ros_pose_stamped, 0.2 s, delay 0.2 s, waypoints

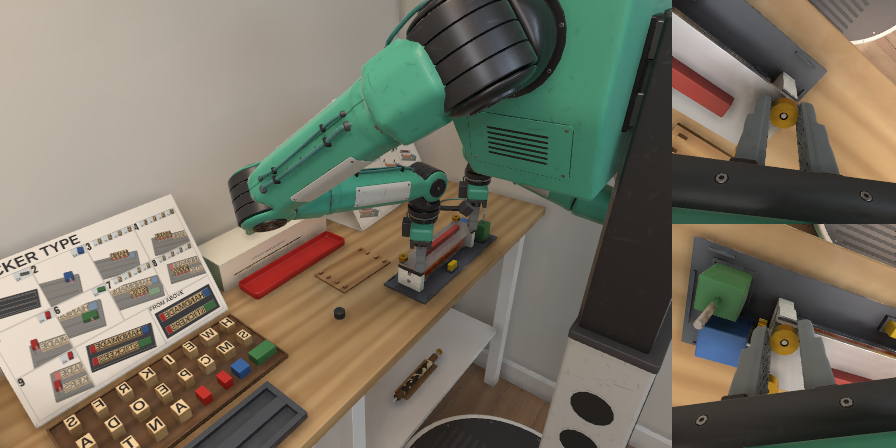R 291 -285 89, 0 0 -100, -50 87 0, 22. L 292 -35 90, 0 0 -100, -49 87 0, 21. Base. Camera -172 723 694, 61 -63 -49, -74 -67 -5
right_pose: {position: {x: 0.2915, y: -0.2853, z: 0.0886}, orientation: {x: 0.258, y: -0.966, z: 0.002, w: 0.000}}
right_gripper: {position: 0.0224}
left_pose: {position: {x: 0.2920, y: -0.0346, z: 0.0904}, orientation: {x: 0.251, y: -0.968, z: 0.002, w: 0.000}}
left_gripper: {position: 0.0211}
base: {forward: 0.0000, left: 0.0000, turn_left: 0.000}

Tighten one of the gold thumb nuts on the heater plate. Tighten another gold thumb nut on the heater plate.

right_pose: {position: {x: 0.2915, y: -0.2847, z: 0.0892}, orientation: {x: 0.259, y: -0.966, z: 0.001, w: -0.001}}
right_gripper: {position: 0.0314}
left_pose: {position: {x: 0.2917, y: -0.0343, z: 0.0907}, orientation: {x: 0.261, y: -0.965, z: 0.000, w: 0.000}}
left_gripper: {position: 0.0284}
base: {forward: 0.0001, left: -0.0007, turn_left: 0.000}
